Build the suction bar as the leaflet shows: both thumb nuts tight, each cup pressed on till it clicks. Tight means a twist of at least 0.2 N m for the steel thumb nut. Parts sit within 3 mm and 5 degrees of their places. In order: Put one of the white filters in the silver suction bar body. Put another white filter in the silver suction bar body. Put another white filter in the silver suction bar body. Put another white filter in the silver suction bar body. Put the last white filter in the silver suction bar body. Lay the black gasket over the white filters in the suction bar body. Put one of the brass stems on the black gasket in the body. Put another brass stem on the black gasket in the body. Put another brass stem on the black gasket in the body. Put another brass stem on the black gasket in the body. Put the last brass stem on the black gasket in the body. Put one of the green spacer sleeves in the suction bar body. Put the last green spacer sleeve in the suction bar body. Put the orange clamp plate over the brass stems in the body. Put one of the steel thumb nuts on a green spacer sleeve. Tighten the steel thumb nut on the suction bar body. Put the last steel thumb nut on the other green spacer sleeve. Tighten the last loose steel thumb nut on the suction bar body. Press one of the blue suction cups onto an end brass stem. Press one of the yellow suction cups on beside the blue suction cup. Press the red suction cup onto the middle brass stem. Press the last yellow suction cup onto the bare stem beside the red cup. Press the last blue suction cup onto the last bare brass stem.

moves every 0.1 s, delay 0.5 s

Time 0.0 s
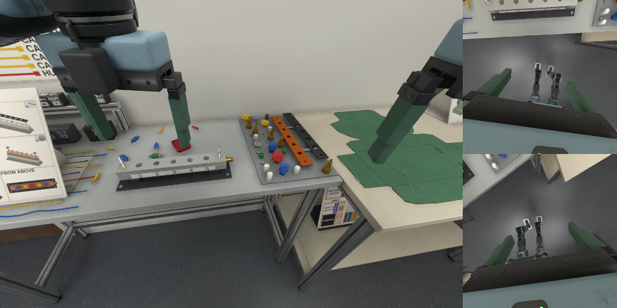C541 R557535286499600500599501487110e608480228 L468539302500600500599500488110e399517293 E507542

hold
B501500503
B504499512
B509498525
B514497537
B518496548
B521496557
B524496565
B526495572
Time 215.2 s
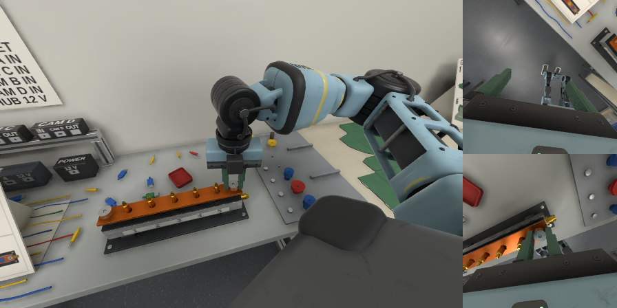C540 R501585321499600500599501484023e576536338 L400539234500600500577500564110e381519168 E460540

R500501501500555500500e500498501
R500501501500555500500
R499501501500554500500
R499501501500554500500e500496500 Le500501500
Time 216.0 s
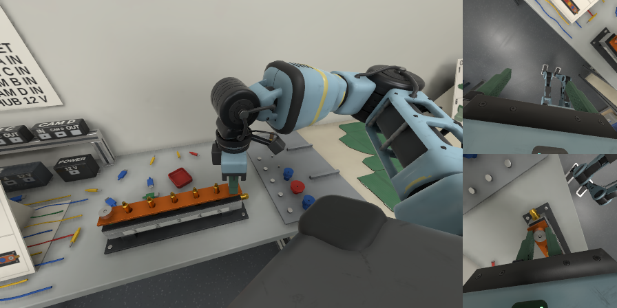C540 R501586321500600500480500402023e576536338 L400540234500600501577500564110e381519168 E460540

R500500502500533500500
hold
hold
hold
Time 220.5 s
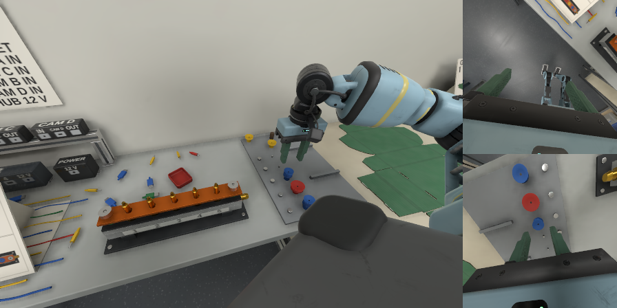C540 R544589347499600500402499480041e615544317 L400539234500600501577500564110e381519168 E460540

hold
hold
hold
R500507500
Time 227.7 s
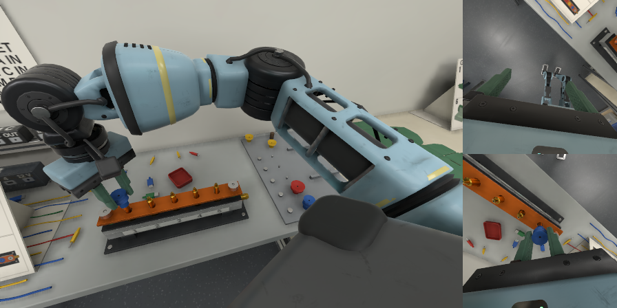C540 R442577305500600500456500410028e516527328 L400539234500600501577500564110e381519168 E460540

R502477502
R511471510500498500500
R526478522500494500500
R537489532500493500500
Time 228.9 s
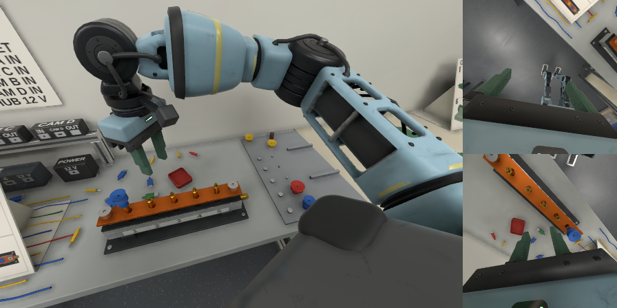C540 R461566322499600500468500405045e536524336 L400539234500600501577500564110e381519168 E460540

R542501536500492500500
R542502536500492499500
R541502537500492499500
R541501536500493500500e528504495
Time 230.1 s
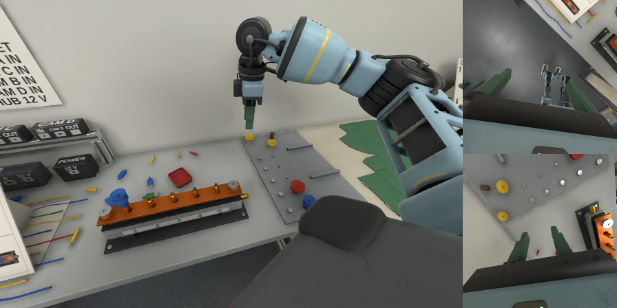C540 R517568370499600500504500400044e585533335 L400539234500600501577500564110e381519168 E460540

R515546513501494500500
R508542506
R503533502500499500500
R500522500
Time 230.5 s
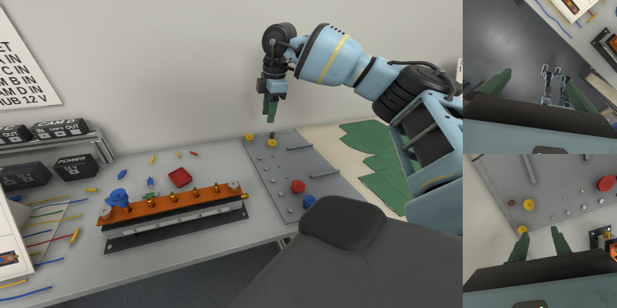C540 R532573383499600501513501401044e589536334 L400539234500600501577499564110e381519168 E460540

R499512500
R500505500
hold
hold
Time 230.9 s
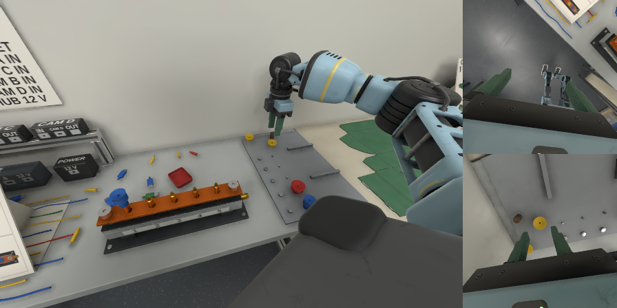C540 R539593389499600500521501402044e592543333 L400539234500600501577500564110e381519168 E460540

hold
R500507499500499500500
R500513499500499501500
R501516499
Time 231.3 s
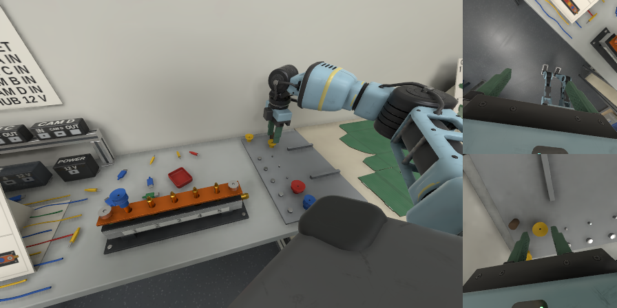C540 R539597389499600500522500402044e592544333 L400539234500600501577500564110e381519168 E460540

R500513500e500500500
R500508500
R500503500
hold
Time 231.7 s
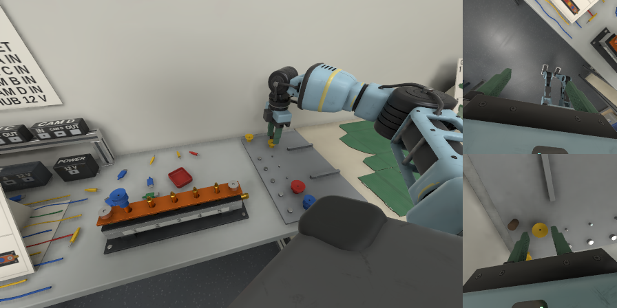C540 R539599389499600500522501403044e593544333 L400539234500600501577500564110e381519168 E460540

R500500500
R500500500500500500480
hold
hold
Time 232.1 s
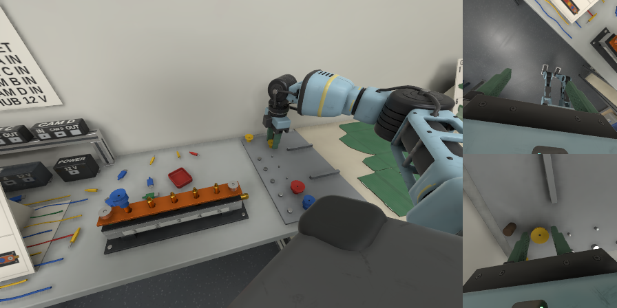C540 R539604389498600500522501403044e593545333 L400539234500600501577500564110e381519168 E460540

hold
hold
R500500500500500500491
hold
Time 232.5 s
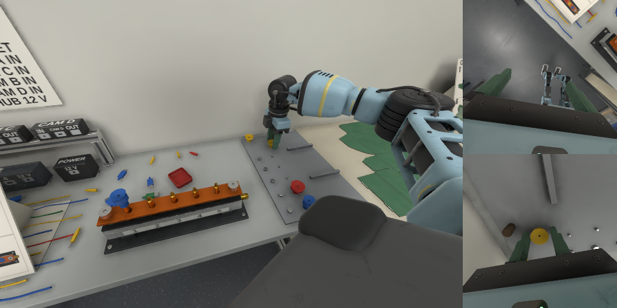C540 R539604389498600500522501403034e593545333 L400539234500600500577500564110e381519168 E460540

hold
R500486500
R499471501
R499457501
R500449500
R499445499500499500500
R495448496500498500500
R483460485500494499500e491485502
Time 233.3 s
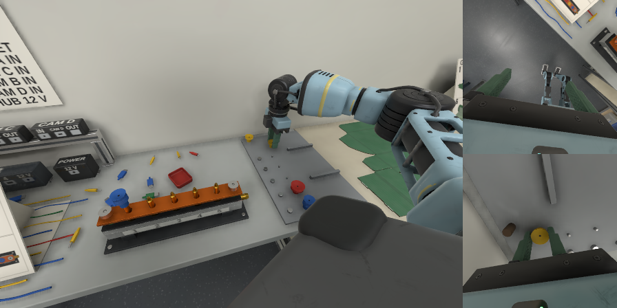C540 R539602389498600500522501403032e593545333 L400539234500600500577500564110e381519168 E460540

R470476472499490499500e493488501
R462487464499488500500
R461493462499489500500
R460497462500489500500
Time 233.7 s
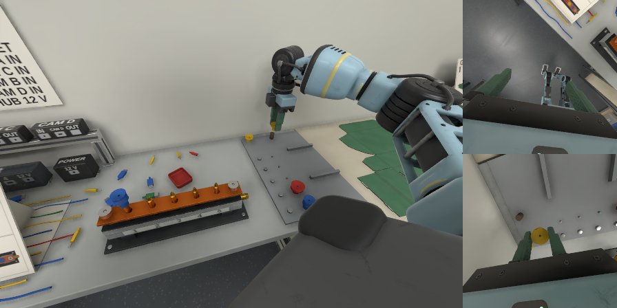C540 R539579389498600501524501403032e591538333 L400539234500600501577500564110e381519168 E460540

R460498462500488500500
R460498462499488500500
R460497462499489500500e476493506
R460497462499489500500e475490505
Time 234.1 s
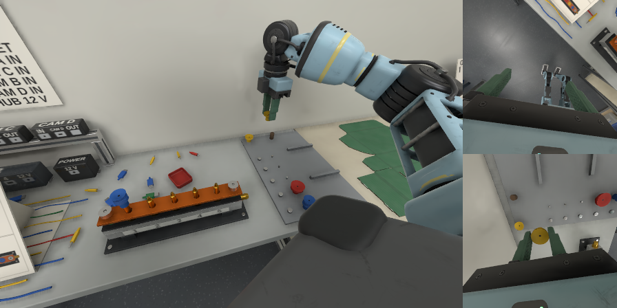C540 R526569377499600500537501407032e587535335 L400540234500600500577500564110e381519168 E460540

R460496462500488501500
R460497462500488501500
R460498462499488500500
R460497462499489500500
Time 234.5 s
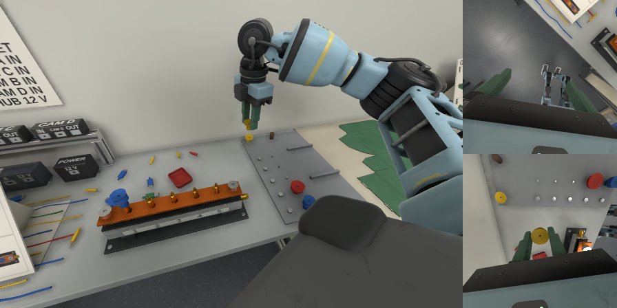C540 R509568360499600500552500415032e579533337 L400540234500600500577500564110e381519168 E460540

R460497462500489500500
R460497462500488500500e459490497
R460497462500488500500
R460497462500489500500
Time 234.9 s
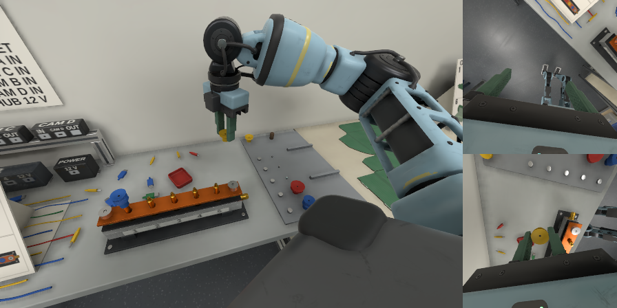C540 R494567346499600500565501424032e569530339 L400540234500600500577500564110e381519168 E460540

R460499462500489501500
R463505464499490501500
R467512469499493500500
R480519481500496500500
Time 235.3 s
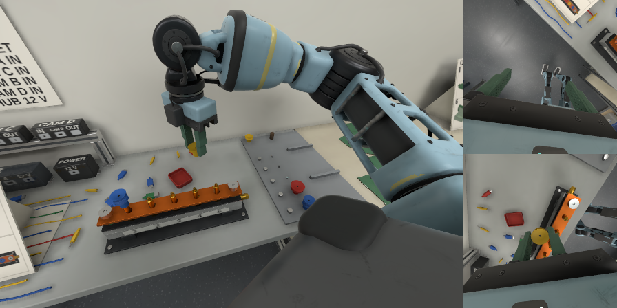C540 R475565328500600500578500438032e547526338 L400539234500600500577500564110e381519168 E460540

R493521493
R500515499e500504501
R501508501
R500503501
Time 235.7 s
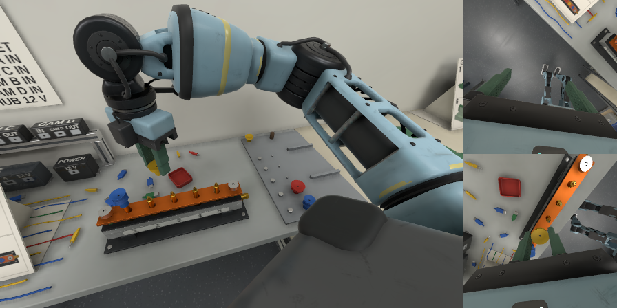C540 R460565314500600499586500449032e533525335 L400539234500600500577500564110e381519168 E460540

hold
R500500500
hold
hold
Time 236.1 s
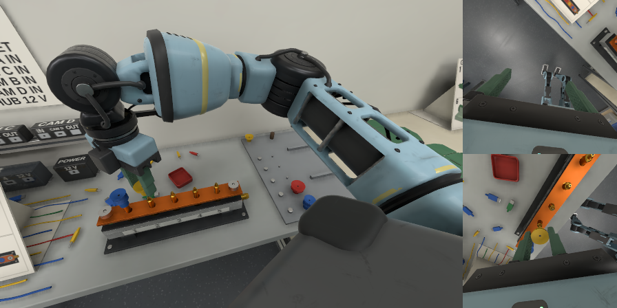C540 R455573308500600499588500452032e527528334 L400539234500600500577500564110e381519168 E460540

R500504500
R500507500499500501500
R500508500
R500506500
R500507500
R500508500
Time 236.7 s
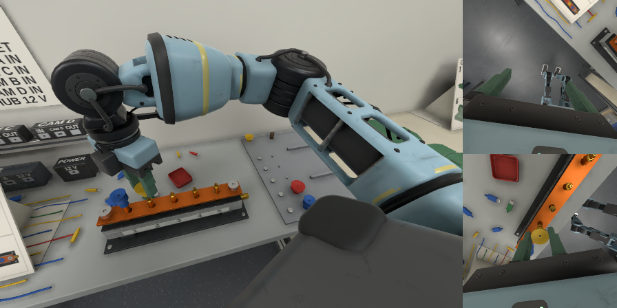C540 R455574309500600499588500452032e527528334 L400539234500600501577500564110e381519168 E460540

R500510500
R500509500
hold
R500507500
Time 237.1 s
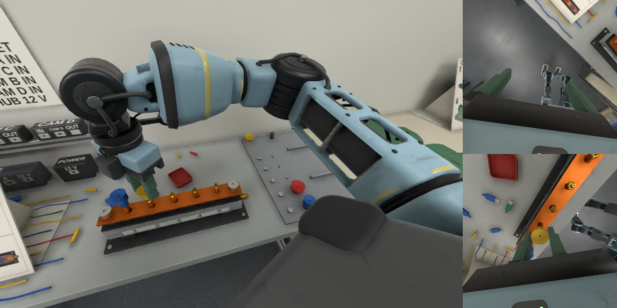C540 R455577309499600498588500452032e528530334 L400539234500600500577500564110e381519168 E460540

hold
hold
R500503500
R500499500
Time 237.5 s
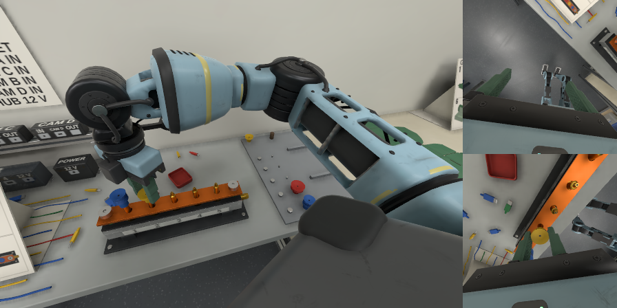C540 R454579309498600499588501452032e528532335 L400539234500600501577500564110e381519168 E460540

hold
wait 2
R500499500500500499515
R500499500500500499510
hold
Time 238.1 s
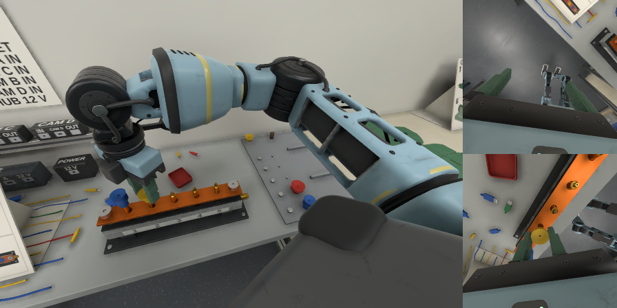C540 R454579309498600499588501452032e528531335 L400539234500600500577500564110e381519168 E460540

hold
R500492500
R500478500
R509470502
R526472506
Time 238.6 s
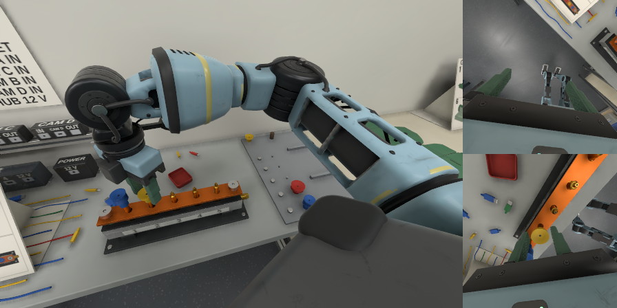C540 R454579309499600499588501452042e528531335 L400539234500600501577500564110e381519168 E460540

R540482511500501500500
R548492514e548497511
R550498514
R551501513500501499500
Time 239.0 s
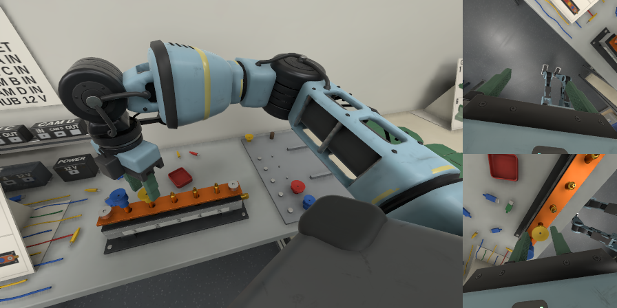C540 R454574309499600499588500452042e528529334 L400539234500600500577500564110e381519168 E460540

R551502513500501499508
R551502514
R550502514
R551502514e553507492
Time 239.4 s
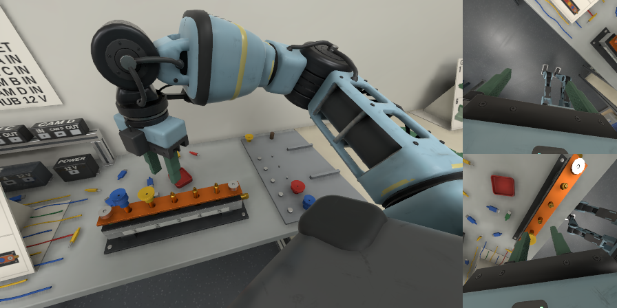C540 R469566313498600499588501452042e542526337 L400539234500600501577499564110e381519168 E460540

R551501514500501499500
R550501513
R550502513
R550503514
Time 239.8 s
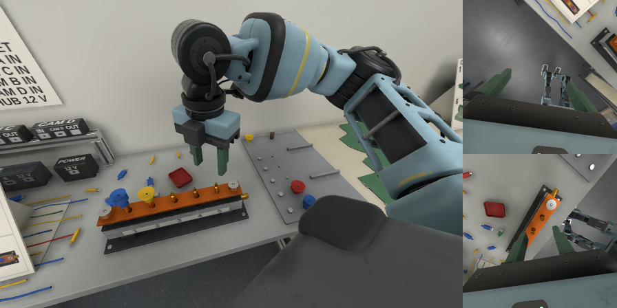C540 R491567319498600499587501451050e564529339 L400539234500600501577499564110e381519168 E460540

R550507514
R549512513500501500500
R544521512
R538531510501501499500
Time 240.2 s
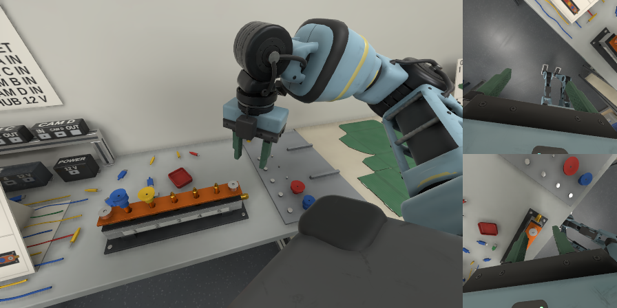C540 R513567324499600500587501450050e587533334 L400539234500600501577499564110e381519168 E460540

R529538508
R518543505
R509540502
R504531501
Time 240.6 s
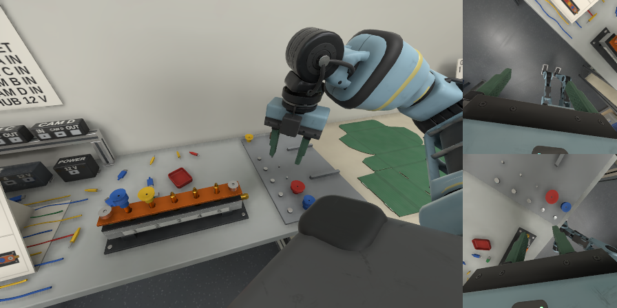C540 R534571330498600500586501450050e608540323 L400539234500600501577499564110e381519168 E460540

R501520500
R499511500
R499504500
R500501500
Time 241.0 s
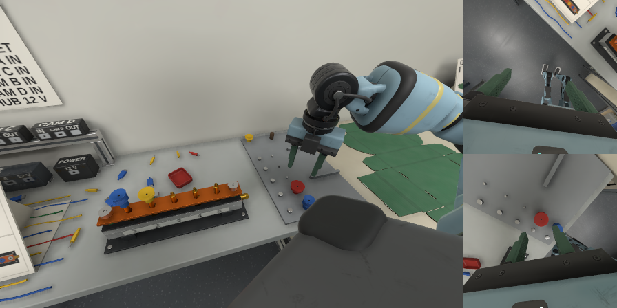C540 R547586334499600500586501449050e620544312 L400539234500600501577499564110e381519168 E460540

hold
hold
hold
R500509500e500503501
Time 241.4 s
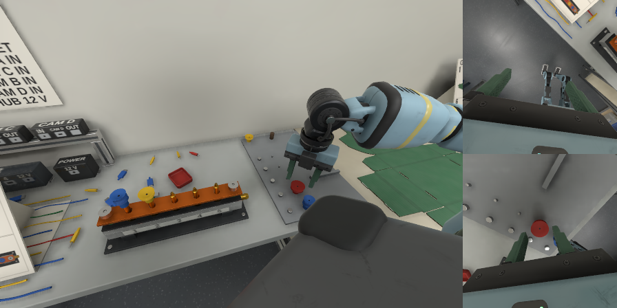C540 R548596334499600500586501449050e622545310 L400539234500600501577500564110e381519168 E460540

R501516500e501504500
R501518500e501503499
R500515500e500501500
R500510500
hold
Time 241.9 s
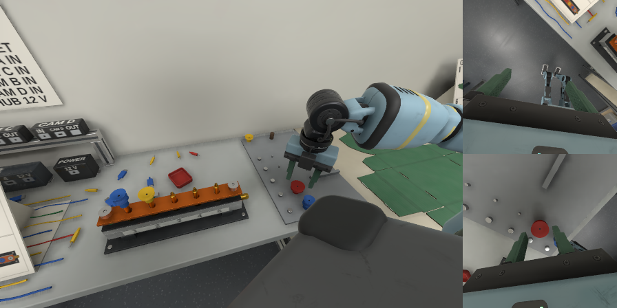C540 R548596334499600501586501449050e622545310 L400539234500600501577500564110e381519168 E460540

R500501500
R500500500499500500480
hold
hold
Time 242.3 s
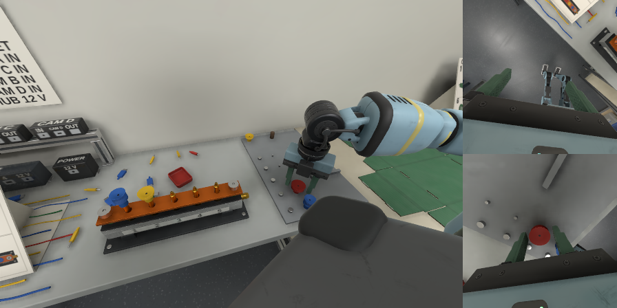C540 R548603334499600500586501449050e622545310 L400539234500600501577500564110e381519168 E460540

hold
hold
R500500499500500500492
hold
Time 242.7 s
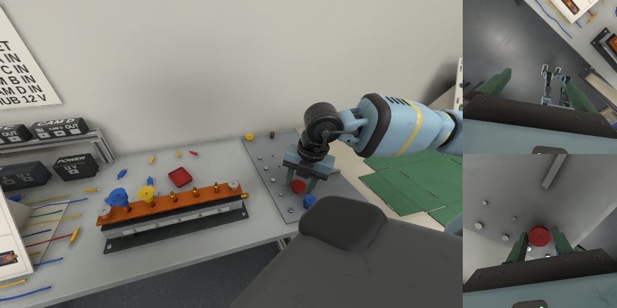C540 R548603334499600500586500449041e622545310 L400539234500600501577500564110e381519168 E460540

hold
R500486500
R500470500
R500455500
R499448500
R497445500500500500500
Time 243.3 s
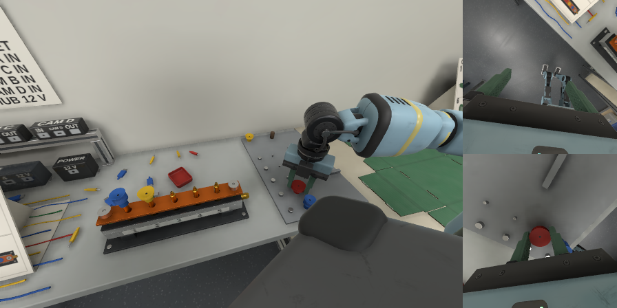C540 R548603334499600500586501449037e622545310 L400539234500600500577500564110e381519168 E460540

R492447499
R476459495e473489526
R458475490500499499500e462484534 Le500499499
R447487487
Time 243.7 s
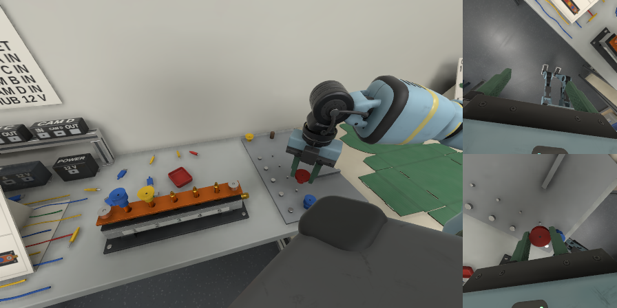C540 R548586334499600500586501449037e621544310 L400539234500600501577500564110e381519168 E460540

R445492485500499500500
R445495484
R445496485500499501500
R445496486e445484519
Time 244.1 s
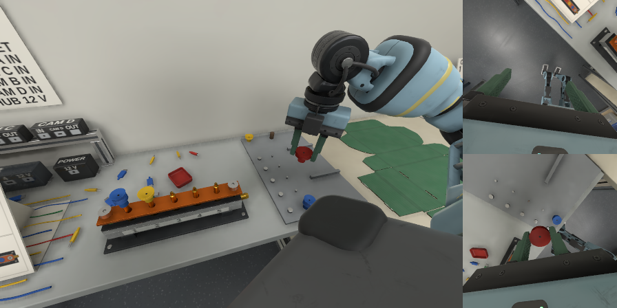C540 R538570331499600500586501449037e610540321 L400539234500600501577500564110e381519168 E460540

R445496485500499500500
R445496485500499500500
R445497485
R445497486500499501500
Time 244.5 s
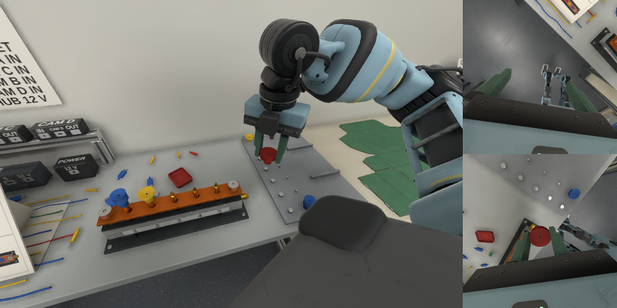C540 R518567326500600500587500450037e594535331 L400539234500600500577500564110e381519168 E460540

R446498485500498501500e445489497
R448503486
R454510488
R471519493
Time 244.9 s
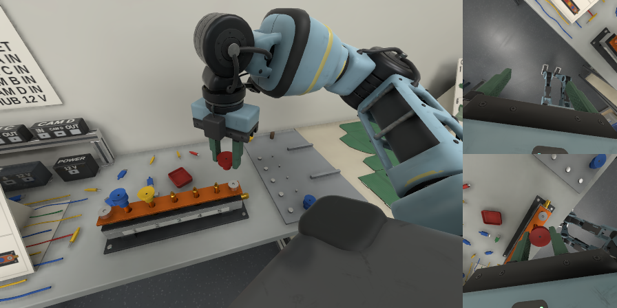C540 R491564318500600500587499451037e563528339 L400539234500600500577500564110e381519168 E460540

R489522497
R500517500
R501509501
hold
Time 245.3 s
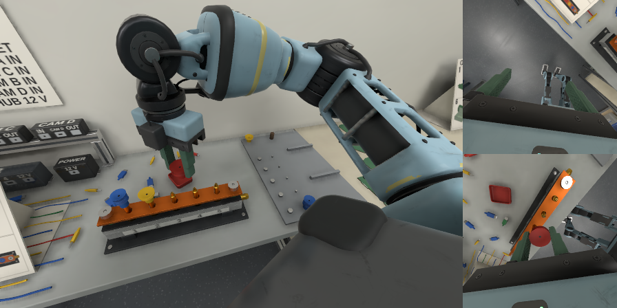C540 R471565313500600499588499453037e546526338 L400539234500600500577500564110e381519168 E460540

R500501500
hold
hold
hold
